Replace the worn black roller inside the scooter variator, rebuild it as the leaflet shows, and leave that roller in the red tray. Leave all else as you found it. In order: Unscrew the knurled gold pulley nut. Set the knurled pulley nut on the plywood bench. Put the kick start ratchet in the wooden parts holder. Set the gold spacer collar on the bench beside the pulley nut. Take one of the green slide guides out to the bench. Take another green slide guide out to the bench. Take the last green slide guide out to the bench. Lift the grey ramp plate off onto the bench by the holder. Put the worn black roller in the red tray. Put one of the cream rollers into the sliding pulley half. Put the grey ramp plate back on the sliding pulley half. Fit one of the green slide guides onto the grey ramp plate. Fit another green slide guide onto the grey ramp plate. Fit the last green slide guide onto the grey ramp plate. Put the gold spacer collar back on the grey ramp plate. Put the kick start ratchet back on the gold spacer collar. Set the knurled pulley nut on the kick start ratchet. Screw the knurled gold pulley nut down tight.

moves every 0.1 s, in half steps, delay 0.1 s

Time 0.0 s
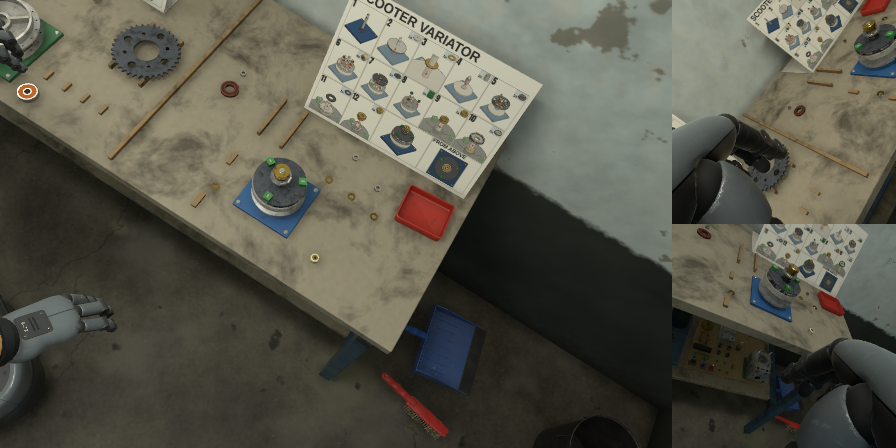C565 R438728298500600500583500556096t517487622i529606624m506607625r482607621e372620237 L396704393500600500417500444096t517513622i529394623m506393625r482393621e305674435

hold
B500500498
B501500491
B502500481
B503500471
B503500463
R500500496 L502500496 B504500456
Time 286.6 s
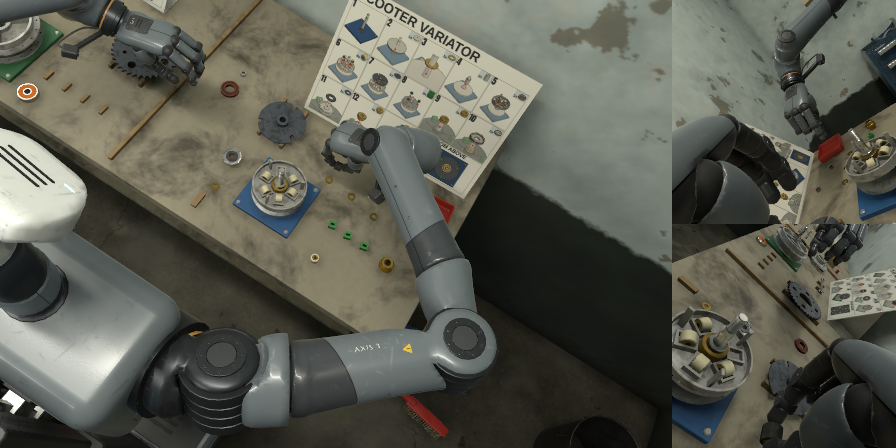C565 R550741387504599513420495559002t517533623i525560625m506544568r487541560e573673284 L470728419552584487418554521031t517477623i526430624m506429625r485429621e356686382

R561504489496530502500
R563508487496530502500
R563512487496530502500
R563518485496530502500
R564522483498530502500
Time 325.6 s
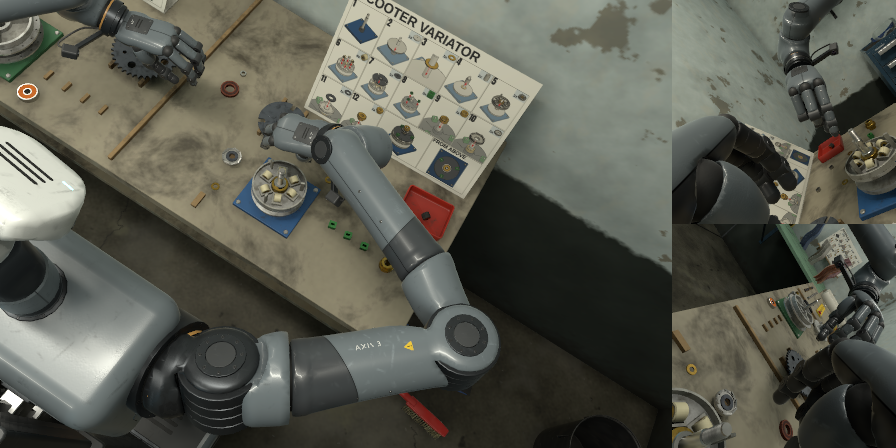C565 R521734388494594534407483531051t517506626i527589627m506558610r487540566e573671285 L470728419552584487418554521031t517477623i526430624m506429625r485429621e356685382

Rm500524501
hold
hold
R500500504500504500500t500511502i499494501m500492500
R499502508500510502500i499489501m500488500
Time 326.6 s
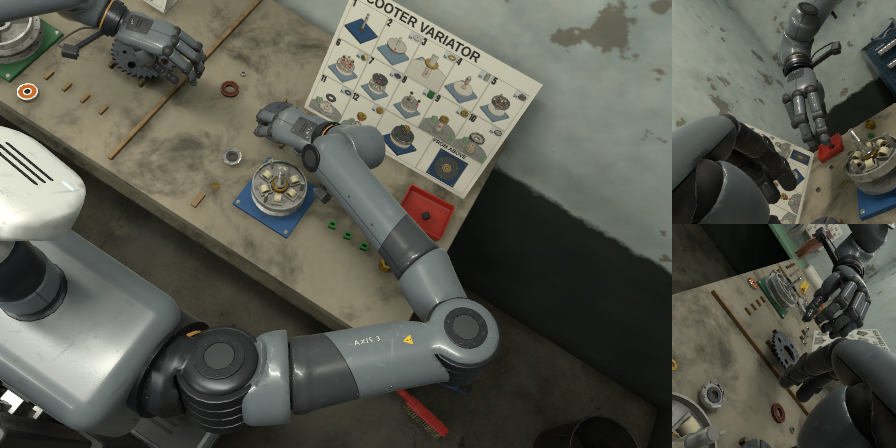C565 R520735392498594534414481548084t517499624i528599625m506598625r487540566e572669287 L470728419552584487418554521031t517477623i526430624m506429625r485429621e356685382

R498506524500532506500t500504500i500501500m500499500
R498504524500532506500t500501500i500499500m500499500
R496506524497532508500
R496508526497532508500
R500508526500532506500t500499500
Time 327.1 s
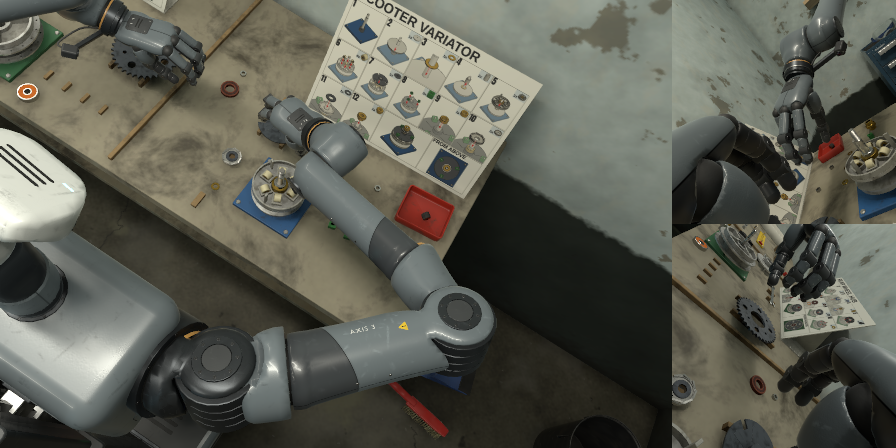C565 R520736399502595531433478571078t517500624i528595625m506595625r487540566e572670290 L470728419552584487418554521031t517477623i526430624m506429625r485429621e356685382

R498506526500534506500
R498506526500534506500
R498506528500532506500
R498506526500532506500
R498504526500534506500
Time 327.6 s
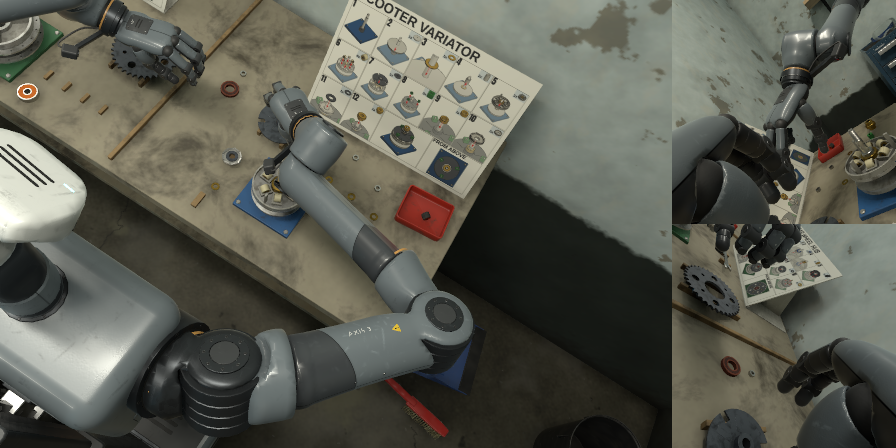C565 R519738406505596529459476588079t517499624i528594625m506595625r487540566e570686293 L470728419552584487418554521031t517477623i526430624m506429625r485429621e356685382

R498506526500534506500
R498506526498532506500
R498506526498530506500
R498506526498532504500e479520532
R498508524498532504500e477518534
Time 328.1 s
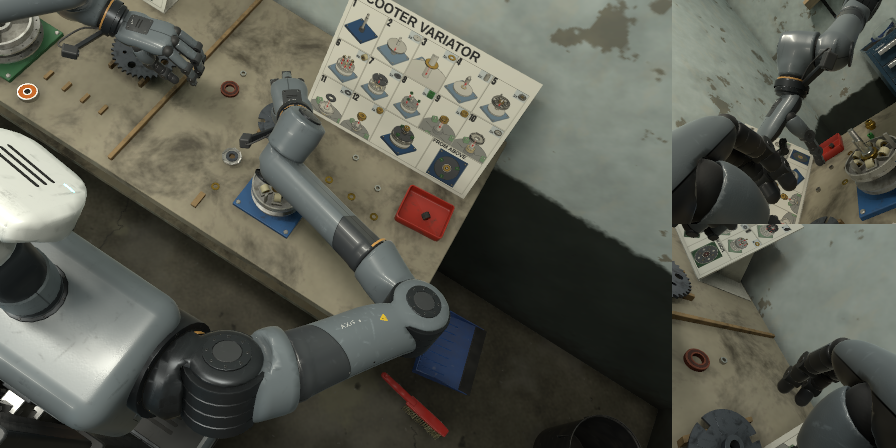C565 R519740413507597525490476597079t517499624i528594625m506595625r487540566e565696300 L470728419552584487418554521031t517477623i526430624m506429625r485429621e356685382

R496512522500532506500e476522530
R497518518500532506500
R497524514498532506500
R497530510498532506500
R497532510498532504500
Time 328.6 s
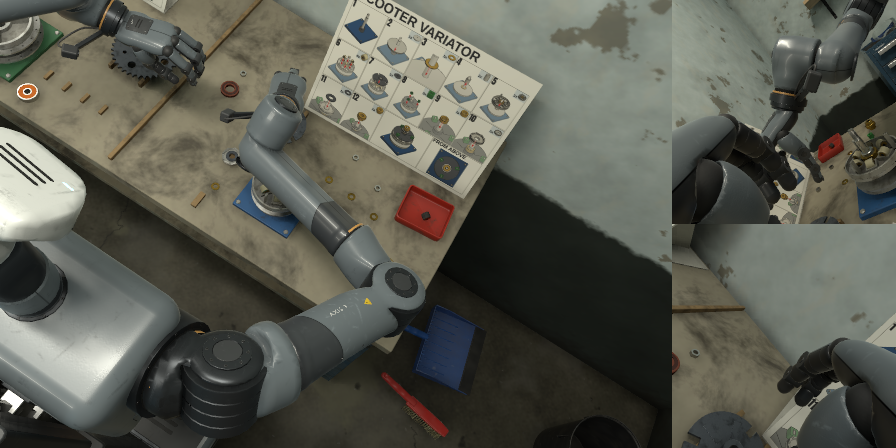C565 R518744418509598520521479595079t517499624i528594625m506595625r487540566e558702309 L470728419552584487418554521031t517477623i526430624m506429625r485429621e356685382

R497532510498532504500
R497536508498530506500
R498540506500528506500
R498546504500516502500e479518512
R498548502e488514505
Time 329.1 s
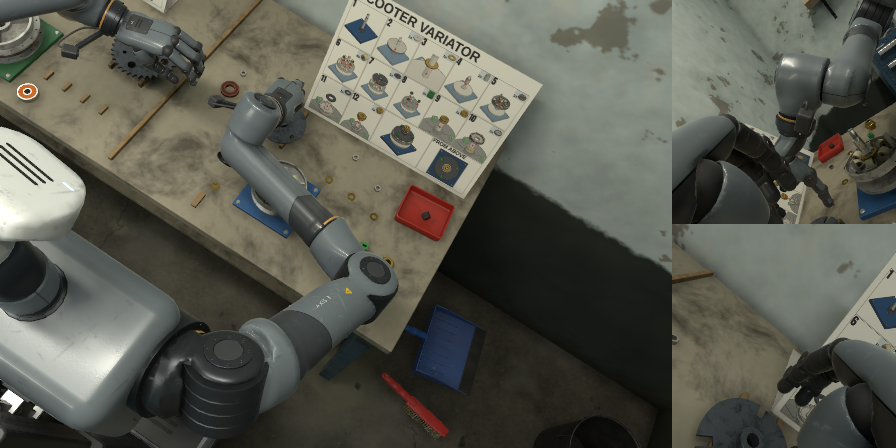C565 R517754420508598515548483586079t517499624i528594625m506595625r487540566e550709315 L470728419552584487418554521031t517477623i526430624m506429625r485429621e356685382

R500540500500500500500e492512499
R500530498
R500516500
hold
hold
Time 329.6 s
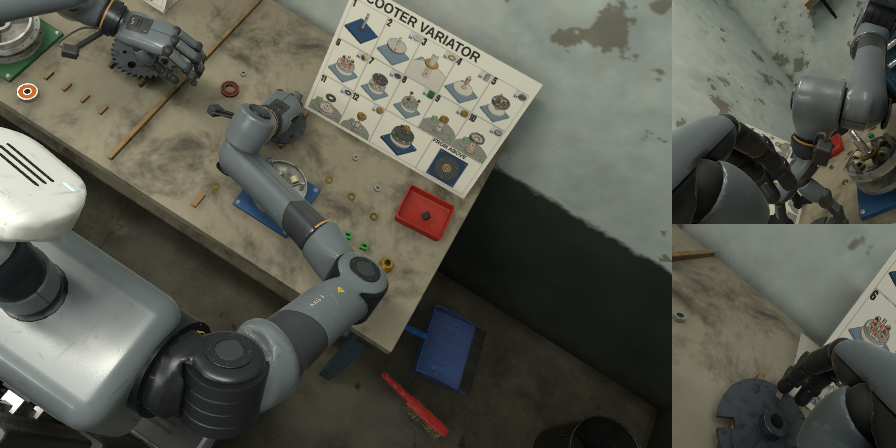C565 R517763421509598515550483585079t517499624i528594625m506595625r487540566e548712315 L470728419552584487418554521031t517477623i526430624m506429625r485429621e356685382

hold
R500500498
R500502498
R500506500
R500506500
R500506500
R500506500
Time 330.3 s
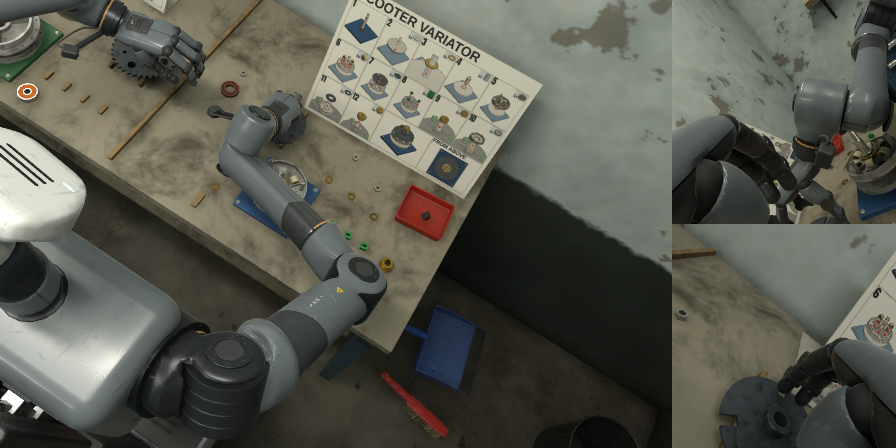C565 R517764421509598515550483585079t517499624i528594625m506595625r487540566e547713315 L470728419552584487418554521031t517477623i526430624m506429625r485429621e356685382

R500506498
R502506498
R502506500
R500506500
R498506500
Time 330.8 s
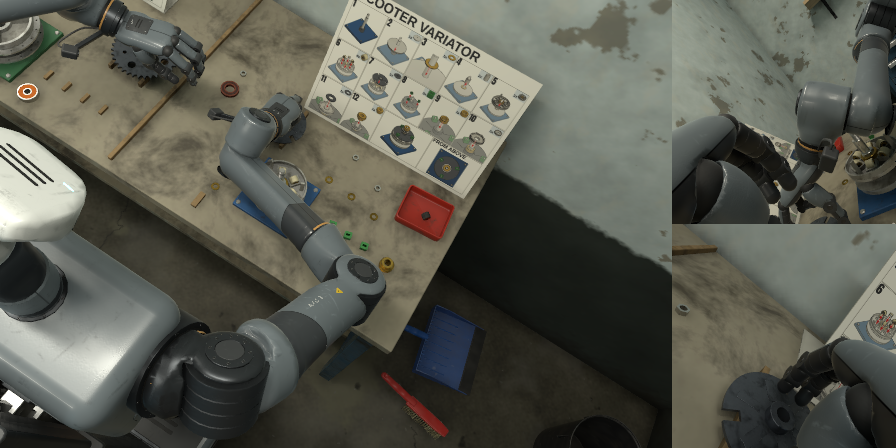C565 R517766421509598515550483585079t517499624i528594625m506595625r487540566e547713314 L470728419552584487418554521031t517477623i526430624m506429625r485429621e356685382

R500506500
R500506500
R500506500
R500504500
hold
